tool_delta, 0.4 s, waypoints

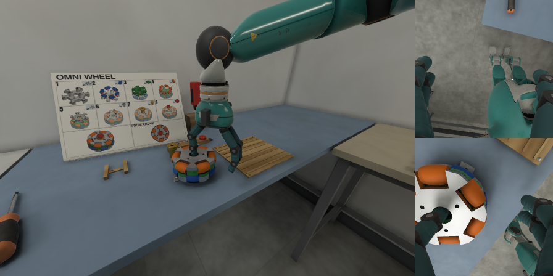R 14 199 300, 0 100 0, 87 0 -49, 95, tips 0 -57 146, 12 55 147, -12 55 147. L -346 -184 -52, 0 100 0, 77 0 64, 126, tips 0 75 145, 12 -74 147, -12 -74 147. Base. Head -40 26. Camera 269, 0 43 90, 100 0 0

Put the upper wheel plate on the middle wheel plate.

R503500500500500500501t500500500i500500500m500500500 L500500500 B500500500
